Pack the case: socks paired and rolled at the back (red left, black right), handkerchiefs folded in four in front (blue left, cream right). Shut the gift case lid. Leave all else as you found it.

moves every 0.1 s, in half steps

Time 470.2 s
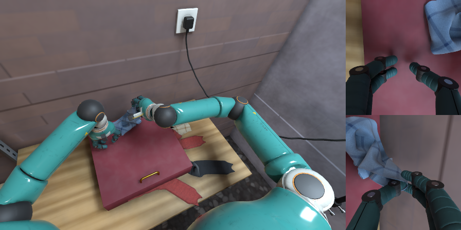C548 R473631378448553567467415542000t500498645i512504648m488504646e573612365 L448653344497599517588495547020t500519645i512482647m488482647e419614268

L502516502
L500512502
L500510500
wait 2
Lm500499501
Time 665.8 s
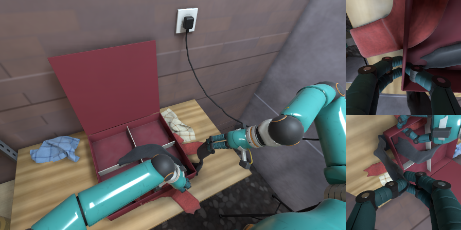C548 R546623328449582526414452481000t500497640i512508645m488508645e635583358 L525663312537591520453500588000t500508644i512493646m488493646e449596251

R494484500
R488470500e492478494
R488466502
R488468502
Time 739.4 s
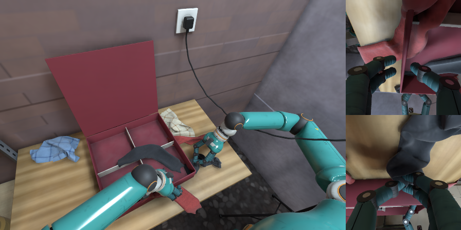C548 R541666336451582471551500414000t500496642i512505645m488504645e644626360 L516663307540588524449500586023t500521645i512480647m488480647e446597236

hold
hold
hold
hold
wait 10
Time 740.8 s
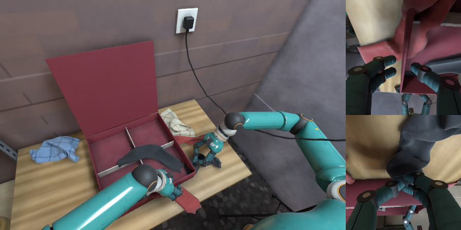C548 R541666336451582471551500414000t500496642i512505645m488504645e644626360 L516663307540588524449500586024t500521645i512480647m488480647e446597236

L496480500m500499500
L494458500t500501500i500499500
L492450498m500499500
L492454498498498500500e504478488
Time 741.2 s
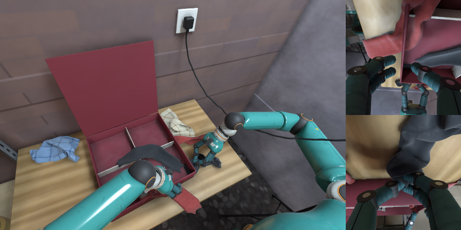C548 R541666336451582471551500414000t500496642i512505645m488504645e644626360 L515655307540588524449500586026t500522645i512479647m488480647e447594234

L498468510494488500500
L505484526488476498500m500499500
L507492532484470498500
L507490534484468498500
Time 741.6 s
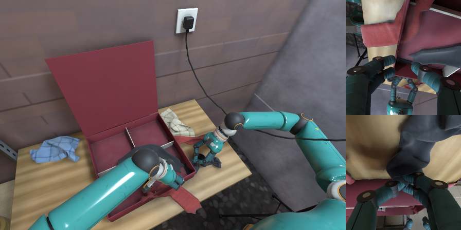C548 R541667336451582471551500414000t500496642i512505645m488504645e644626360 L515651312537590523434508575026t500522645i512479647m488479647e447592239

L505490534486470498500
L503492534486470498500
L503492532486470498500
L503490534486470500500t500501500i500499500
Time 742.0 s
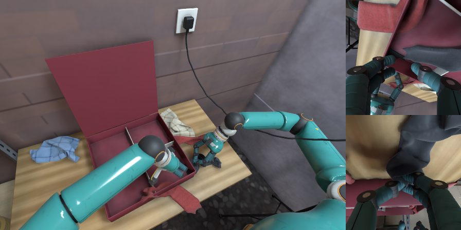C548 R541666336451582471551500414000t500496642i512505645m488504645e644626360 L516649320534592521419517556026t500522645i512479647m488479647e449592248

L503490534484470500500e513488540
L505490534484468498500e515486540
L505492534486470498500
L503494532486470498500m500499500
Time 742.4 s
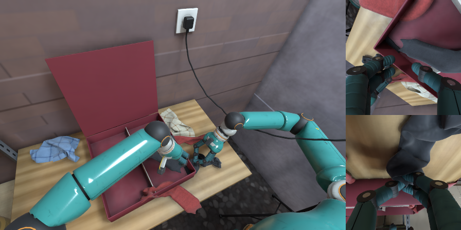C548 R541666336451582471551500414000t500496642i512505645m488504645e644625360 L517647327530594517409523534028t500523645i512478647m488479647e452589257

L505500530486468500500
L507504528490468500500
L507510526490466500500
L505512526490466500500i500499500
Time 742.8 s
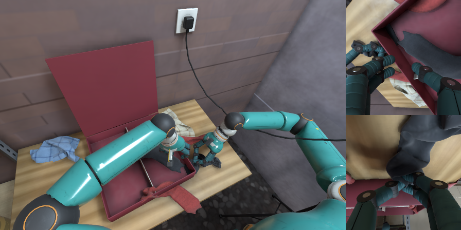C548 R541666336451582471551500414000t500496642i512505645m488504645e644625360 L518648333527595516404526508028t500523645i512478647m488478647e456589265

L505510528490468500500e517492528
L507510528490468500500
L509508526490468500500
L507508526490468500500t500501500
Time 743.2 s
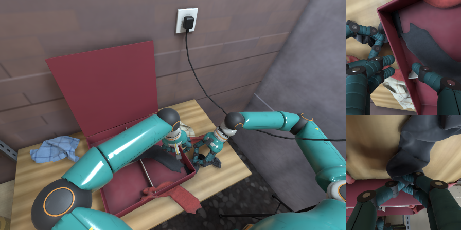C548 R541666336451582471551500414000t500496642i512505645m488504645e644626360 L520650339523596514405525482028t500523645i512477647m488478647e460588271

L507508526490466500500
L507508526488466500500
L507508526488468500500
L507512526490470500500
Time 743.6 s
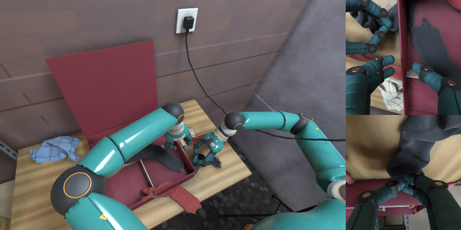C548 R541666336451582471551500414000t500496642i512505645m488504645e644626360 L521652345520597511413523457029t500524645i512477647m488478647e464588278

L506520516496480500500e514500516
L504528504
L504528500500500500500
L504530502i500501500m500501500
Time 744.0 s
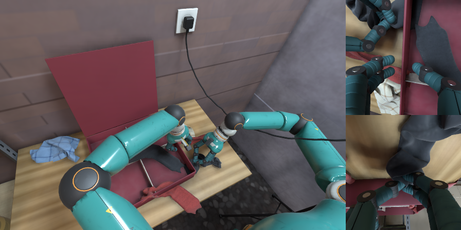C548 R541666336451582471551500414000t500496642i512505645m488504645e644626360 L522657346519598511415522452029t500524645i512477647m488478647e466590281

L504530502t500499500
L504528502
L502516500
L500506500
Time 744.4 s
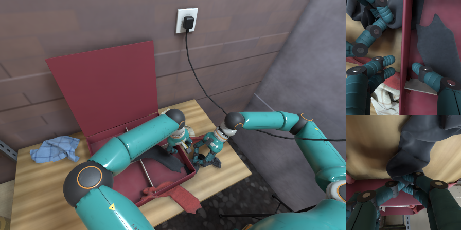C548 R541666336451582471551500414000t500496642i512505645m488504645e644626360 L523663346519598511415522452028t500523645i512478647m488479647e466592282

Lm500499500
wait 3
R520510498 L504500494
R538518499 L510502484i500501500
R530514499 L519502472t500496499i500505499m500504499
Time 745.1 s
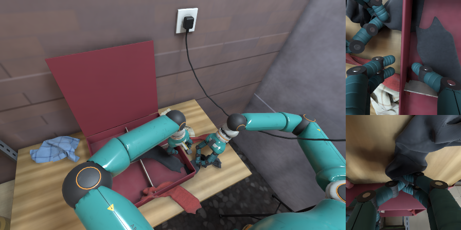C548 R544668336451582471551500414000t500496642i512505645m488504645e648626360 L523663345519597511415522452028t500523645i512478647m488478647e466592282

L521502464t500498500i500502500m500502500
L513502474t500494499i500505499m500505499e496490492
L504502490t500500501i500499500m500500501
hold
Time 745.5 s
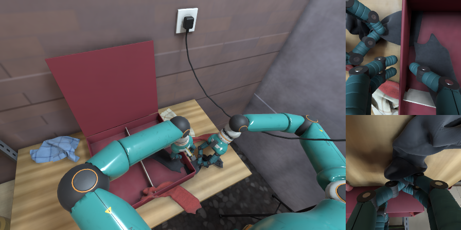C548 R546669336451582471551500414000t500496642i512505645m488504645e649626359 L527663340519597511415522452020t500519645i512482646m488481646e465591280

Lt500498500i500504500m500503500
Lt500495500m500506500
hold
Lt500497499i500502499m500503499
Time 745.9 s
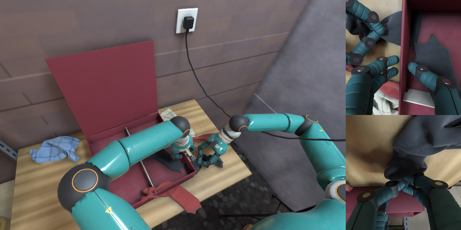C548 R546669336451582471551500414000t500496642i512505645m488504645e649626359 L527663340519597511415522452014t500516645i512485646m488485647e465591280

Lt500488495i500509497m500510496
Lt500496499i500502500m500504499
Lt500491497i500507498m500507498
Lt500492497i500505498m500506498
Lt500493497m500505498
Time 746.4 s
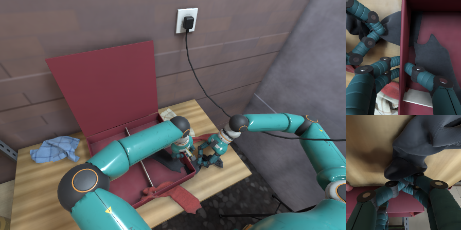C548 R546669336451582471551500414000t500496642i512505645m488504645e649626359 L527663340519598511415522452000t500508643i512492644m488492644e465591280

Lt500484491i500511494m500512494
Lt500475484i500518490m500520489
Li500518490
R502500500 Lt500475484i500519490m500521489
hold
Lt500476485
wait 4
L502496502
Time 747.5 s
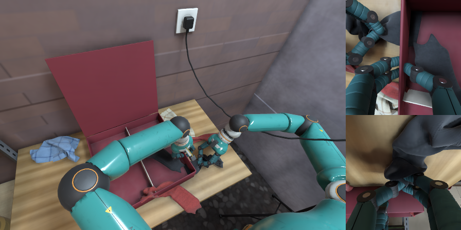C548 R546669336451582471551500414000t500496642i512505645m488504645e649626359 L527663340519598511415522452000t500507642i512492644m488492644e465591280

hold
hold
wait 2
R512502504
R524504507
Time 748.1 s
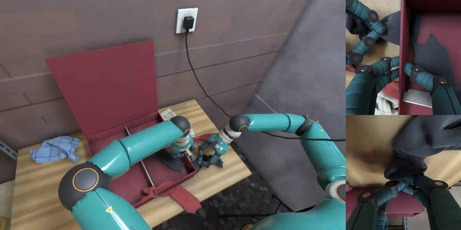C548 R547669336451582471551500414000t500496642i512505645m488504645e650626359 L527663340519598511415522452000t500507642i512492644m488492644e465591280

R518504504
R508502502
hold
hold
hold
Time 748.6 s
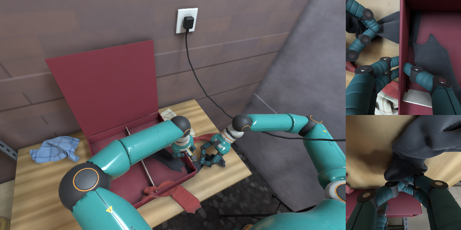C548 R550670337451582471551500414000t500496642i512505645m488504645e653626358 L527663340520597511415522452000t500507642i512492644m488492644e465591281

R514500504
R524502507
R520502506
R512502504500500500500 Li500521490m500523488
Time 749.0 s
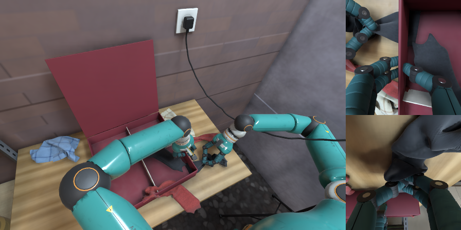C548 R552670337451582471551500414000t500496643i512505645m488504645e656626358 L528663340520597511415523452000t500506642i512491644m488492645e466591281

hold
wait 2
Lt500478486i500522488m500524487
hold
R510500504
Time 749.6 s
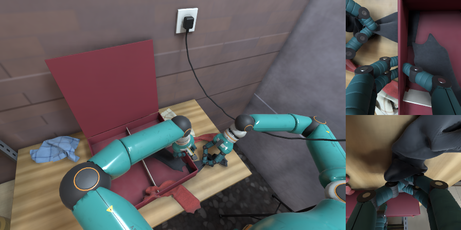C548 R552670338450582471551501414000t500496643i512505645m488504645e656626358 L528663340520597511415523452000t500506642i512491645m488491645e466591281

R522500508
R528502511
hold
Lt500480487i500524488m500525486
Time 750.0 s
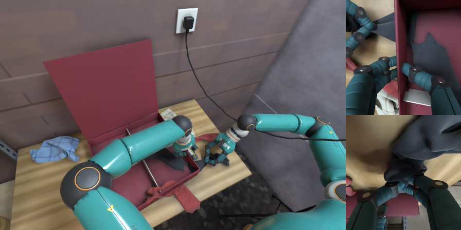C548 R555670338450581471551501414000t500496643i512505645m488504645e659625357 L529663341520597512415524453000t500504642i512489645m488491645e466591281

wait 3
Lt500481488i500526486m500526485
R514500504
R524500509
R534502511
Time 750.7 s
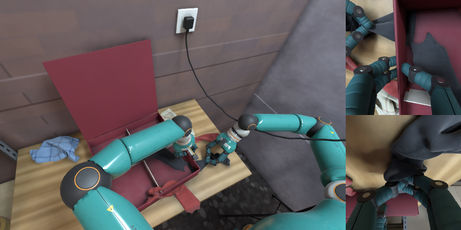C548 R556669339450581471551501414000t500495643i512505645m488504645e660625356 L529662341521597512415524453000t500504641i512489645m488490645e466591281

R530502511 Lt500479485i500524488m500523488
Lt500480486
hold
hold
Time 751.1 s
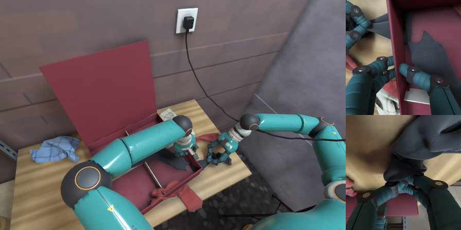C548 R558670339450581471551501414000t500495643i512505645m488504645e662624356 L529662341521597512415524453000t500500640i512485647m488488646e466591281

Lt500483488
hold
hold
R496500502e492492504
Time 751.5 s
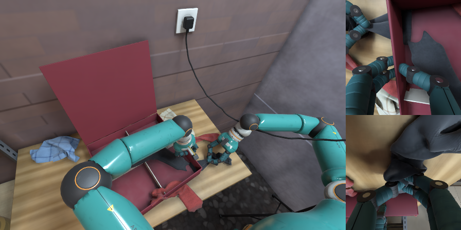C548 R557670339450581471551501414000t500495643i512505645m488504645e662624356 L529662341521597512415524453000t500500640i512485647m488488647e466591281

R480498500
R470498499
R466498497
R462494495
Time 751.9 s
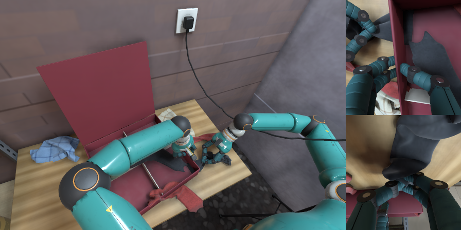C548 R551669338451582471551500414000t500496643i512505645m488504645e655625358 L528663340520597511415523452000t500502640i512486647m488489646e465591281

R462494493 Lt500481487i500525487m500524487
R476496495
hold
hold
hold
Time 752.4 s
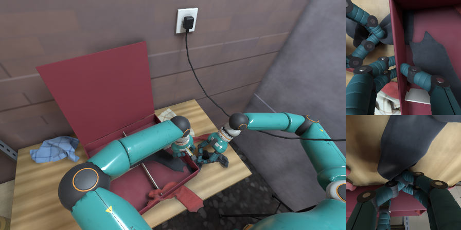C548 R546668338451582471551500414000t500496643i512505645m488504645e649626359 L527663340520597511415522452000t500502640i512487647m488489646e465591280

hold
hold
R494488496500496496500 L498502500
R488474494500494494500 L498504500
R484468492502492494500 L498504500
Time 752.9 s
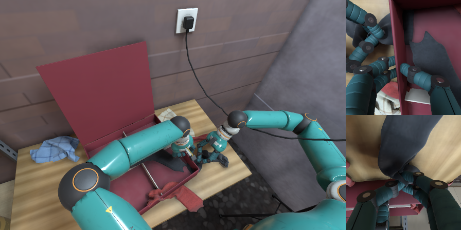C548 R545665337454583470554499416000t500496643i512505645m488504645e647625360 L527663340520597511415523452000t500502640i512487647m488489646e465591280

R484472492502494494500 L498506500
R490484494500496496500
R496494498500498498500
hold
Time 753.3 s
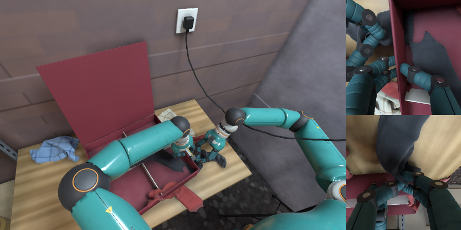C548 R543662336457585469556498417000t500496643i512505645m488504645e642623361 L527663340520597511415523452000t500502640i512487647m488489646e465591280

hold
hold
R500488494
R500476488
R500470486 Lt500480486i500524488m500523488
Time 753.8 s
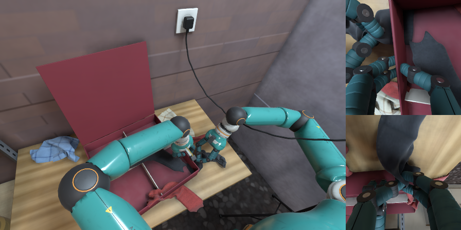C548 R543659334457585469556499417000t500496643i512505645m488504645e642622361 L527663340520597511415523452000t500502640i512487647m488489646e465591280

R500470486
R500480492
hold
hold
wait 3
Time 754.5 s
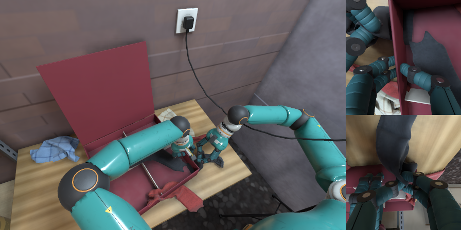C548 R543656332457585469556498417000t500496643i512505645m488504645e641620362 L527663340520597511415523452000t500502640i512487647m488489646e465591280

R500486498
R500478494e500482500
R502474492
R502476494
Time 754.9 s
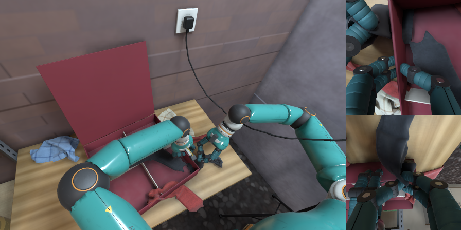C548 R543653331457585469556498417000t500496643i512505645m488504645e640618362 L527663340520597512415523452000t500502640i512487646m488489646e465590280

R502482496
hold
hold
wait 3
R502482498
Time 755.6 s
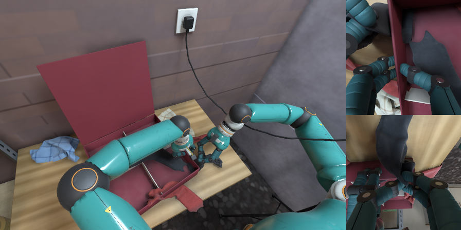C548 R543652331458585469556498417000t500496643i512505645m488504645e640617362 L527662340520597512415523452000t500501640i512487646m488489646e465590280

R502474496
R500470494
R500470492
Lt500483489i500526487m500524487
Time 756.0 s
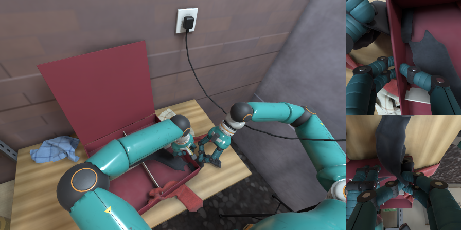C548 R543650330458586470556498417000t500496643i512505645m488504646e639616362 L527661340521597512415524452000t500501639i512486646m488489646e465590280

R502480498
hold
hold
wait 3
R500468496
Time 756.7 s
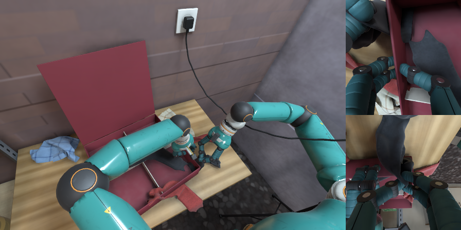C548 R543649330458586470556498417000t500496643i512505645m488504646e639616362 L527661340521597512415524452000t500501639i512487646m488489646e465590280

R500456492
R500460492i500478487
Rt500526482m500479486
hold
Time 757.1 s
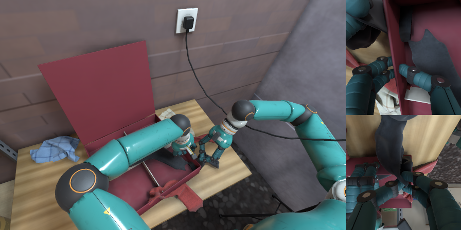C548 R543647329459586470555498417000t500495643i512505645m488504646e639614362 L528660340521597513415524453000t500500638i512486646m488488646e465589280

hold
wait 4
R500466496
R500456494
R498460494
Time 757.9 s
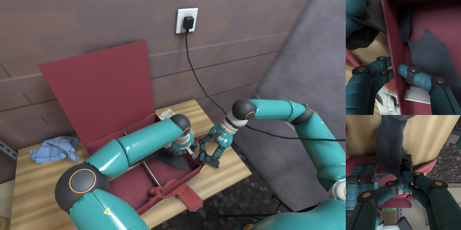C548 R543645329459586470555497417000t500495643i512505645m488504646e638613362 L528660340521597513415525453000t500498636i512485646m488487646e465589279

hold
R500472496 Lt500487494
hold
hold
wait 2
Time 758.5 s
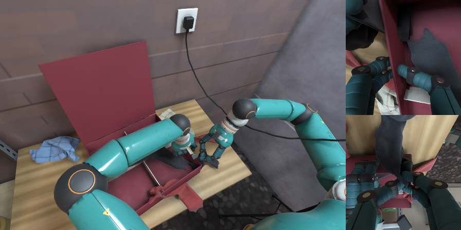C548 R543644329459586470555497417000t500495643i512505645m488504646e638613362 L528660340521597513416525453000t500498636i512485646m488487646e465589279

R500460496498498508500
R500446494
R502444494498498508500i500478487
R502444492496496510500t500528481m500481488
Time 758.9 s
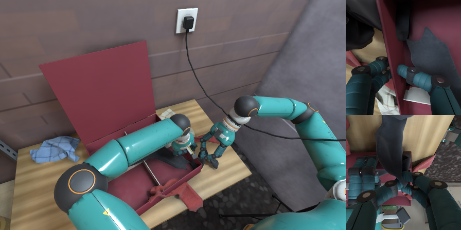C548 R543640328458585470556498417000t500494644i512504645m488502645e638611362 L528659340521597513416525453000t500498635i512484646m488487646e465589279

R502454494
hold
Rt500529480i500478487m500490494
hold
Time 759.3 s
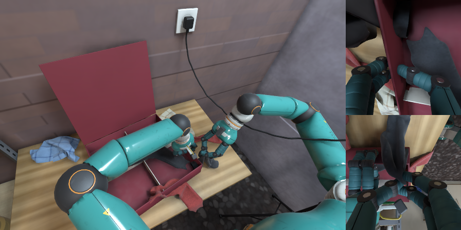C548 R543638328457584468557498418000t500494644i512503645m488493640e638611362 L528660341521597513416525453000t500498636i512484647m488487646e465589279

hold
Rt500530479i500477486
Rm500490493
R500472500
R500462498
R502456498
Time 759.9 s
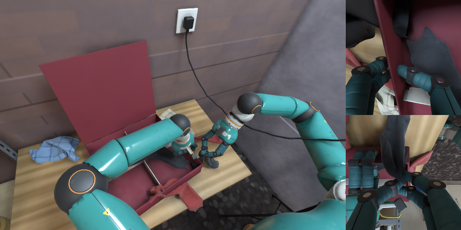C548 R544637328457584468557498418000t500493645i512503645m488492640e638610362 L528660341522597514416525453000t500497635i512484647m488487646e465589279

R502460498500500504500
hold
hold
hold
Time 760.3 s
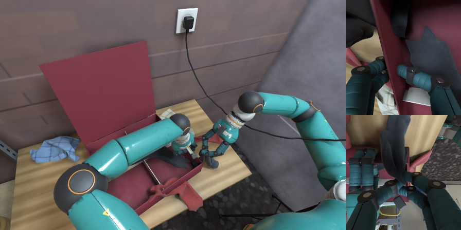C548 R544635327457585469557498418000t500493645i512503645m488492640e638610362 L528659341522597514416526453000t500497635i512484647m488487646e465589279

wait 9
R500462498
R500454498e502474500
R500456498t500531478m500490493
hold
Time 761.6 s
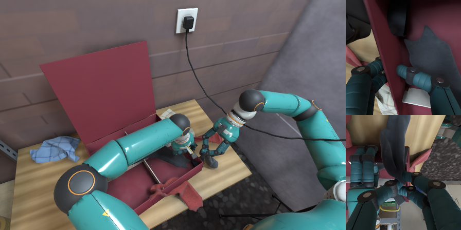C548 R544633327457585469557498418000t500493645i512503645m488492640e638608362 L528659341522597514416526453000t500497635i512484647m488486646e465590279

hold
hold
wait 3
R500460498
R498452498
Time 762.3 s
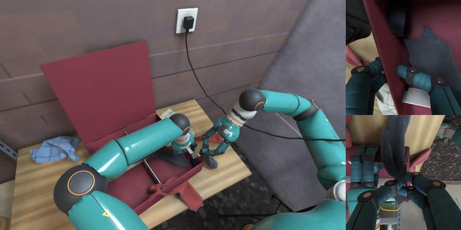C548 R544632327457585469557498418000t500493645i512503645m488492640e637607362 L527659341522597514416526453000t500496634i512483647m488486646e464589279

R498456498
hold
hold
hold
